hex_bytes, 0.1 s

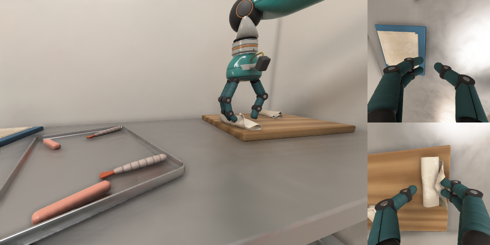R 159 59 383, 7 100 1, -98 7 -18, 48, tips 0 -33 146, 12 32 147, -12 32 146. L -423 23 203, -6 98 20, 29 21 -93, 21, tips 0 20 145, 12 -19 147, -12 -18 147. Base. Head -18 12. Camera 958, 0 21 98, 100 0 0

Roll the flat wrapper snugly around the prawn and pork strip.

80380A8188387FE8039E6800800800800800800800800800800800800800800800D58800800800800800800800800800800800800800800
